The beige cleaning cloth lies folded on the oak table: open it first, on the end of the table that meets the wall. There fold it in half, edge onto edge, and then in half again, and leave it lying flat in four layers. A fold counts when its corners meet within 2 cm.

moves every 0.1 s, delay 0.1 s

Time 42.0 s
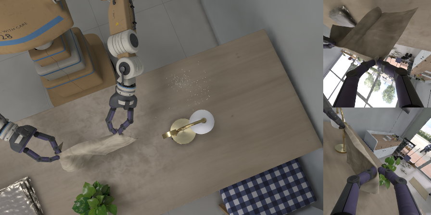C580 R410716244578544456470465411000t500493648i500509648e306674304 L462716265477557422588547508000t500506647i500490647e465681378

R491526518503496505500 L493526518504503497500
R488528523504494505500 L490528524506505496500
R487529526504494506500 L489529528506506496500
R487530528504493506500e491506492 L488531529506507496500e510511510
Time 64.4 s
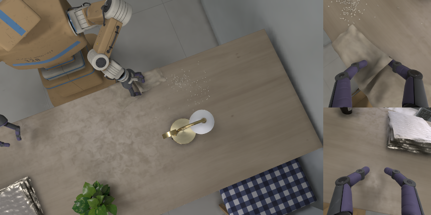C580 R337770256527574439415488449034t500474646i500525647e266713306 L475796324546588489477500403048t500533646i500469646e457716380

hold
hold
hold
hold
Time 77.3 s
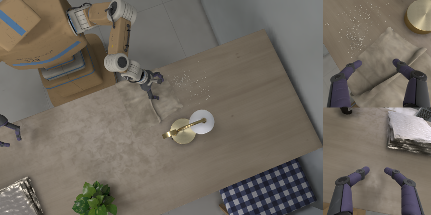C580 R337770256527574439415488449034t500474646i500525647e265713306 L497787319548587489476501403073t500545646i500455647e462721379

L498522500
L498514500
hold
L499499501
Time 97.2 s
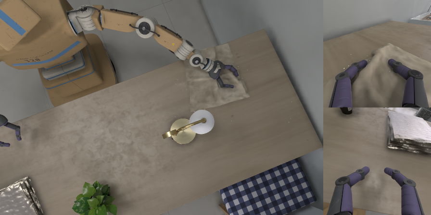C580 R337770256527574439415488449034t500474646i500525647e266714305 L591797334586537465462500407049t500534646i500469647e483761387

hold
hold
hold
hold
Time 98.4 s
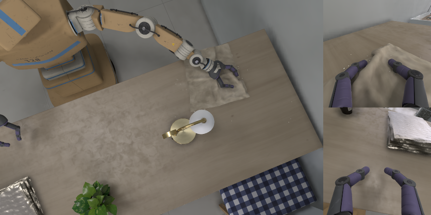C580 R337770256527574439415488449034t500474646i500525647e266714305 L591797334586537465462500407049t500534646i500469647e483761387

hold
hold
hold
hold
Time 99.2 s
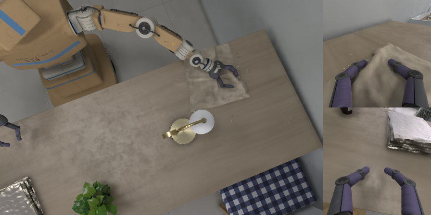C580 R337770256527574439415488449034t500474646i500525647e266714305 L591797334586537465462500407049t500534646i500469647e483761387

hold
hold
hold
hold
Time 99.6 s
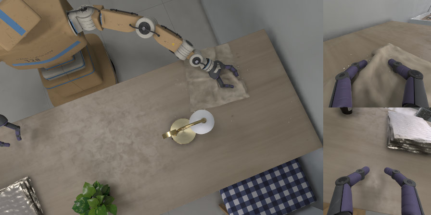C580 R337770256527574439415488449034t500474646i500525647e266714305 L591797334586537465462500407049t500534646i500469647e483761387

hold
hold
hold
hold
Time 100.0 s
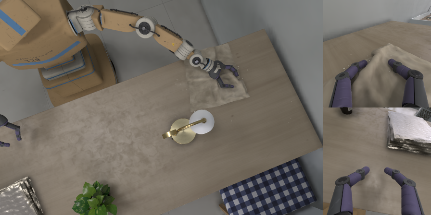C580 R337770256527574439415488449034t500474646i500525647e266714305 L591797334586537465462500407049t500534646i500469647e483761387

hold
hold
hold
hold
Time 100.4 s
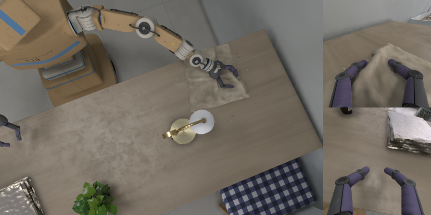C580 R337770256527574439415488449034t500474646i500525647e266714305 L591797334586537465462500407049t500534646i500469647e483761387

hold
hold
hold
hold
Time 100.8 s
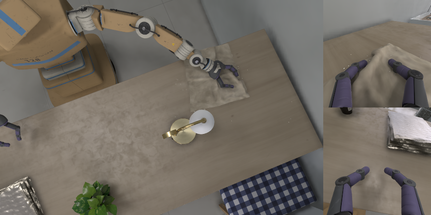C580 R337770256527574439415488449034t500474646i500525647e266714305 L591797334586537465462500407049t500534646i500469647e483761387

hold
hold
L496488503501500502500
L493478505502499503500
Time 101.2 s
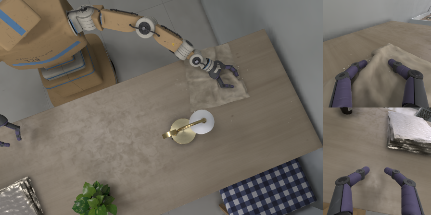C580 R337770256527574439415488449034t500474646i500525647e266714305 L591797334586537465462500407049t500534646i500469647e483760388

L490472507502498503500t500499500e499484510
L486474510502497504500t500510500i500488500e499487514
L480479515502495506500t500512500i500486500e500489519
L474485519503493507500e500490521
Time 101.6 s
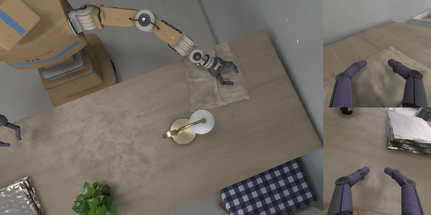C580 R337770256527574439415488449034t500474646i500525647e265714305 L587788337585542468465501406060t500539646i500463647e483753395

L471486522503491508500e499492519
L472489523503491508500e498492513
L481493515502494506500
L492496506
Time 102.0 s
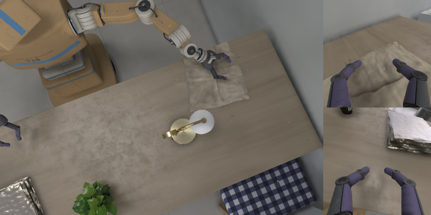C580 R337770256527574439415488449034t500474646i500525647e265714305 L576783345583552479475501403074t500545646i500455647e483750403

hold
hold
hold
L498498501
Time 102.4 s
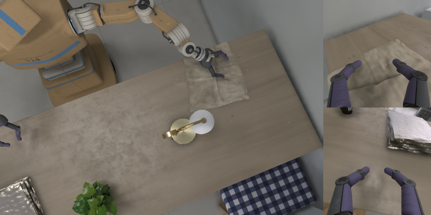C580 R337770256527574439415488449034t500474646i500525647e265714305 L576783346582553481476501403074t500545646i500455647e483750402

hold
hold
hold
hold
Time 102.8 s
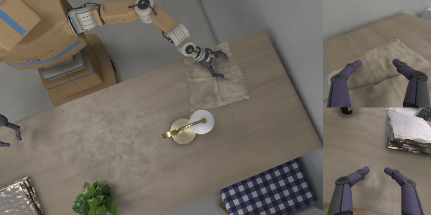C580 R337770256527574439415488449034t500474646i500525647e265714305 L576783346582553481476501403074t500545646i500455647e483750402

hold
hold
hold
hold
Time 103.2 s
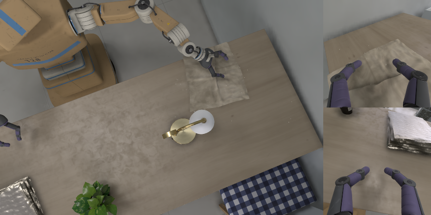C580 R337770256527574439415488449034t500474646i500525647e265714305 L576783346582553481476501403074t500545646i500455647e483750402

hold
hold
hold
hold
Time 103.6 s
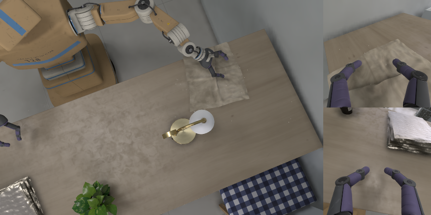C580 R337770256527574439415488449034t500474646i500525647e265714305 L576783346582553481476501403074t500545646i500455647e483750402

hold
hold
hold
hold
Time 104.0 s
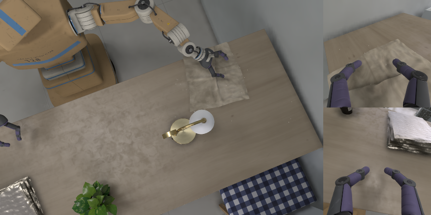C580 R337770256527574439415488449034t500474646i500525647e265714305 L576783346582553481476501403074t500545646i500455647e483750402

hold
hold
hold
hold
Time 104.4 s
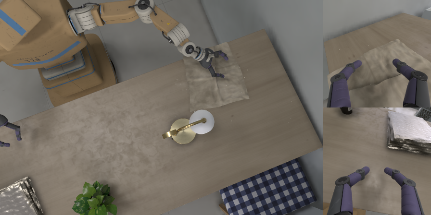C580 R337770256527574439415488449034t500474646i500525647e265714305 L576783346582553481476501403074t500545646i500455647e483750402

hold
L499506501
L500514502
L500519502
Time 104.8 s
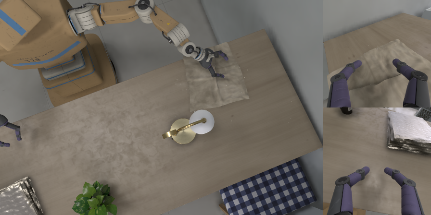C580 R337770256527574439415488449034t500474646i500525647e265714305 L576786346582553481476501403074t500545646i500455647e483751402

L500518502499500500500
L500517502
L500516502
L499510502
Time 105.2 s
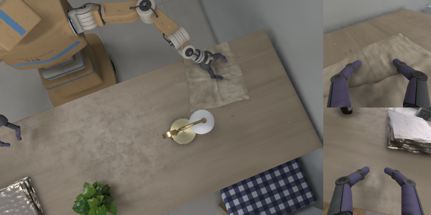C580 R337770256527574439415488449034t500474646i500525647e265714305 L576794346582553480477500403074t500545646i500455647e484755404

hold
hold
hold
hold
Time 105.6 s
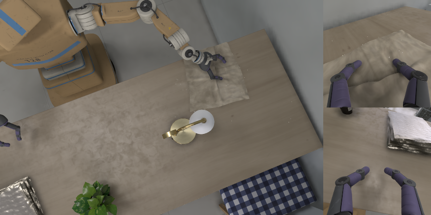C580 R337770256527574439415488449034t500474646i500525647e265714305 L576796347582553480477500403074t500545646i500455647e484756404

hold
hold
hold
hold
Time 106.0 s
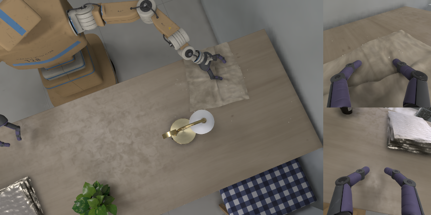C580 R337770256527574439415488449034t500474646i500525647e265714305 L577796347582553480477500403074t500545646i500455647e484756404

hold
hold
hold
hold
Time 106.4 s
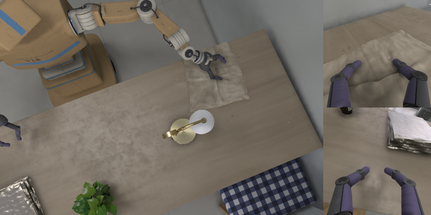C580 R337770256527574439415488449034t500474646i500525647e265714305 L577796347582553480477500403074t500545646i500455647e484756404

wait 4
L498500501
L498501501
L500502501
L505502501499500498500
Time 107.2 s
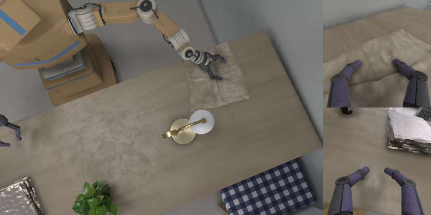C580 R337770256527574439415488449034t500474646i500525647e265714305 L576797347582553480477500403074t500545646i500455647e484756404

L512503502499500496500
L516503503499499496500
L518503503499500496500
L518503503499500495500
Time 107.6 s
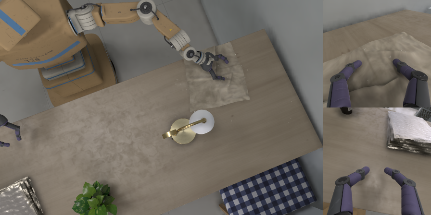C580 R337770256527574439415488449034t500474646i500525647e266714305 L582797347585549480477500403074t500546646i500455647e484757402

L517502503499500495500t500500501
L517501503499500496500
L518501503499500496500
L517501503499500495500t500499500
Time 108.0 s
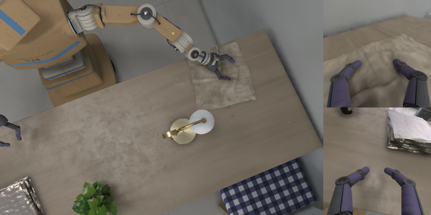C580 R337770256527574439415488449034t500474646i500525647e266714305 L589797347588543479477500403075t500546646i500455647e484760396

L516500503499500495500
L516500503500500495500
L515500502500500495500i500501500
L509499502
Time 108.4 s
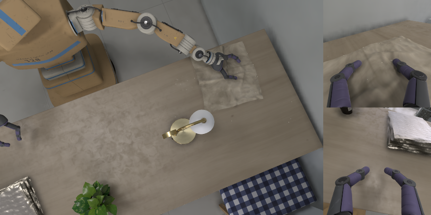C580 R337770256527574439415488449034t500474646i500525647e266714305 L597797348591536478477500403074t500546646i500455647e483765387

L502499501
hold
hold
hold
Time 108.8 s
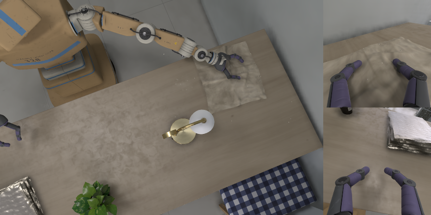C580 R337770256527574439415488449034t500474646i500525647e265714305 L599797348591535478477500403073t500545646i500455647e482768383

hold
hold
hold
Li500499500
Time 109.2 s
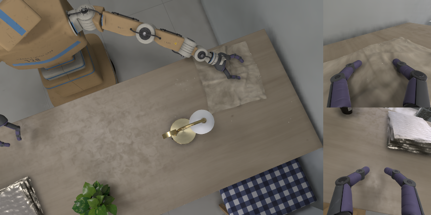C580 R337770256527574439415488449034t500474646i500525647e265714305 L599797348591535478477500403073t500545646i500455647e482768383

hold
hold
L493487502500500501500
L488477504500500503500
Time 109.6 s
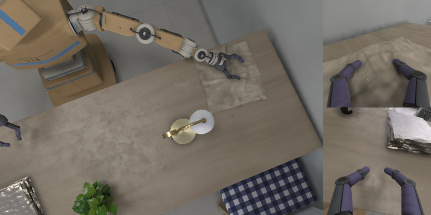C580 R337770256527574439415488449034t500474646i500525647e265714305 L599797348591535478477500403074t500545646i500455647e483765385

L483471505501500504500
L479472504502500505500
L473474504502500507500
L466474506502500510500
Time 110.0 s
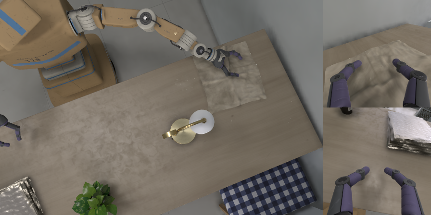C580 R337770256527574439415488449034t500474646i500525647e265714305 L592787349589540479477500403074t500545646i500455647e483755398

L462474506502500512500
L461475506503500512500
L462477506503499512500
L464478506503499511500
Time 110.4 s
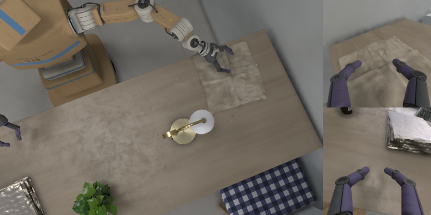C580 R337770256527574439415488449034t500474646i500525647e265714305 L577777351582554480476500403074t500545646i500455647e482747404

L476485504502500508500
L489493502
hold
hold
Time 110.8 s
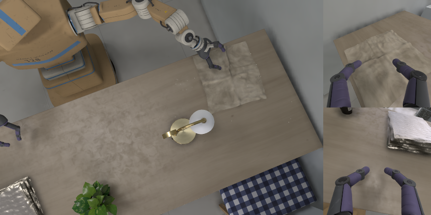C580 R337770256527574439415488449034t500474646i500525647e265714305 L570773353577561481476500403074t500545646i500455647e481744404

hold
hold
hold
hold
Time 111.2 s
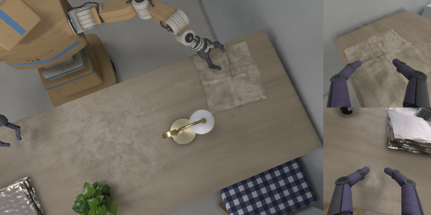C580 R337770256527574439415488449034t500474646i500525647e265714305 L570773353577561482477500403074t500545646i500455647e481744404

hold
hold
hold
hold
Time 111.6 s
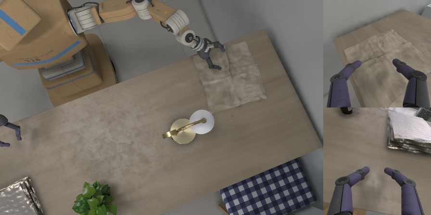C580 R337770256527574439415488449034t500474646i500525647e265714305 L570773353577561482477500403074t500545646i500455647e481744403

hold
hold
hold
hold
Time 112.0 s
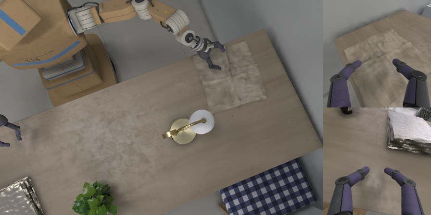C580 R337770256527574439415488449034t500474646i500525647e265714305 L570773353577561482477500403074t500545646i500455647e481744403

hold
hold
hold
hold
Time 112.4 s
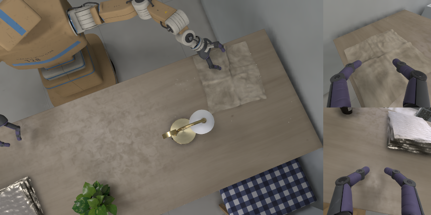C580 R337770256527574439415488449034t500474646i500525647e265714305 L570773353577561482477500403074t500545646i500455647e481744403

hold
hold
hold
hold
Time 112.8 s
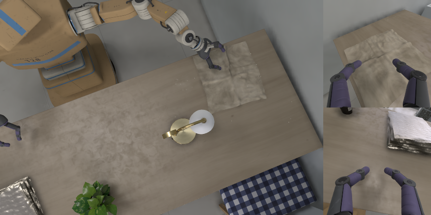C580 R337770256527574439415488449034t500474646i500525647e265714305 L570773353577561482477500403074t500545646i500455647e481744403

L495500485499506497500t500489500i500512500
L493503470497513495500
L492505463497517494500t500489500i500512500
L492505463497517494500t500488500i500512500
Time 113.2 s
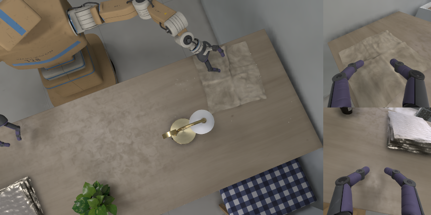C580 R337770256527574439415488449034t500474646i500525647e265714305 L568774344577558472466499406055t500536646i500464647e482747405

L491504463496517494500t500488500i500512500
L492505464496517494500t500496499i500505499
L493506463496518493500t500488496i500518495
L494507463496518494500t500496499i500505499
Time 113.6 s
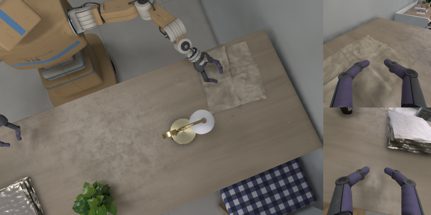C580 R337770256527574439415488449034t500474646i500525647e265714305 L566777328572550452445499416032t500525646i500476646e483751406

L495509463496518495500t500488497i500516495
L496511462496518496500t500503502i500496502
L498513462496517496500
L499513462496517496500
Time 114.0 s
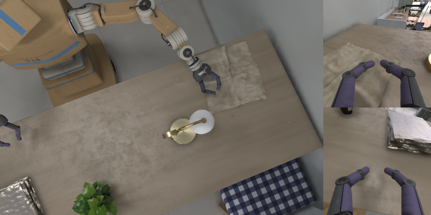C580 R337770256527574439415488449034t500474646i500525647e265714305 L564782312561543433426500432016t500518645i500485644e483754399

L500513463495517497500
L499513465496516497500
L497508477497511497500
hold
